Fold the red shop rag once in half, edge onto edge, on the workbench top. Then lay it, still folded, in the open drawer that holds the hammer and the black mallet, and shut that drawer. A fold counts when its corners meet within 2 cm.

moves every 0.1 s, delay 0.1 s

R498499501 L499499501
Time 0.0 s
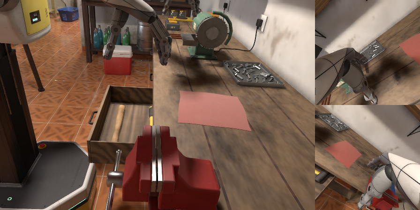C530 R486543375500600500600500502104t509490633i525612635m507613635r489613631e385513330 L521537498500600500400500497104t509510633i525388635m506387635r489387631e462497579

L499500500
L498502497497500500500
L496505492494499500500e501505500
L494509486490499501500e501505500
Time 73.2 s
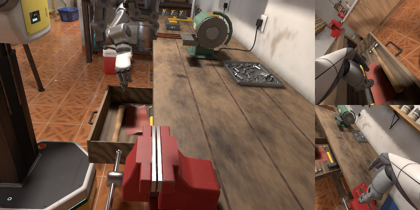C530 R484525349500600500584500554057t510501634i516601635m507547580r489543571e398529333 L465615481522598500495501600015t515471634i517427636m507453580r489456571e452544593

L449499474498492489500t501491498i501507498m500500498r500500498e485560474
L447502473498492488500t500499500i499502500m500501500r500501500e482564464
L447504472497492488500t500499501i499502501m500500501r500500501e478564456
L448508472497492487500t500500501i500501501m500500501r500500501e473562451
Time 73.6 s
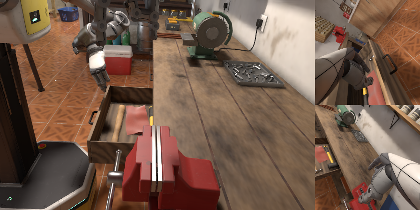C530 R484525349500600500584500554057t510501634i516601635m507547580r489543571e398529333 L444614470537593500484507598007t516466634i516431635m507453580r489457571e445569583

L453514474498492488500t501497500i501504500e470554452
L463524478499495492500i500504499
L474535483500498496500t500501500i500501500
L486542489t500501500i499500500e481517492
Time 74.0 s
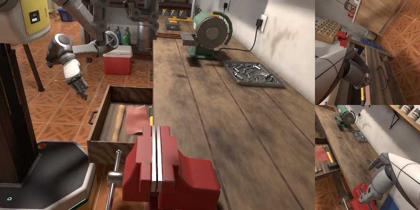C530 R484525349500600500584500554057t510501634i516601635m507547580r489543571e398529333 L426624460550587501475513596004t516464634i517435635m507453580r489457572e429594564

L493544493t500494498i501506498m500500499r500500499e486510498
L496545494t501487496i502513496m500500496r500500497e488508499
L501539495t501484495i502515495r500500497e492506498
L510525498t500490497i501509497m500500496r500500497e500500501
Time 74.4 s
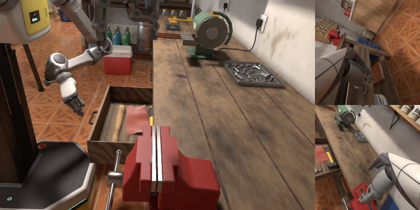C530 R484525349500600500584500554057t510501634i516601635m507547580r489543571e398529333 L424641457550586501475513596000t518457632i518443633m507453578r489457569e425597563

L514512500t499507503i499492503m500500503r500500502e506496502
L509504501t499504501i500497501e505496502
Lt499506502i499493502m500500502r500500503e502498500
R498498501 Lm500500501
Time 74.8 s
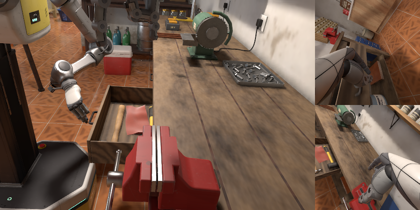C530 R484525349500600500584500554057t510501634i516601635m507547580r489543571e398529333 L429646457550587501476513596000t517460633i518440634m507453579r489457571e425597563

Li499497501
L497493501
L490477503
L487461506e505497500
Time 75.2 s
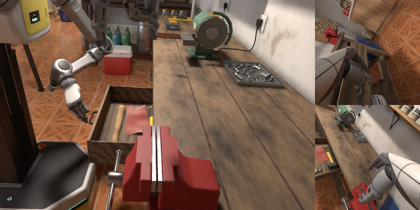C530 R484525349500600500584500554057t510501634i516601635m507547580r489543571e398529333 L427641457550587501476513596002t516463634i517436635m507453580r489457571e425597564

L493451508e512492499
L504448511t500501500i500498500e518487501
L515450515501501502500e524479507
L526460519502503504500t500503500i500497500e530469519
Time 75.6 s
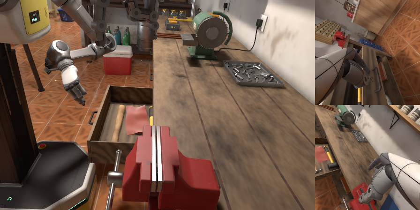C530 R484525349500600500584500554057t510501634i516601635m507547580r489543571e398529333 L428620461549587500476513596003t516463634i517435635m507453580r489457571e432591565

L538476522503506508500t499505500i499495500e533455533
L547488524503509511500t499503500i499497500e532444543
L550494525503510512500t499505500i499495500e528438543
L551498526503509512500t500502500i500498500e524436537
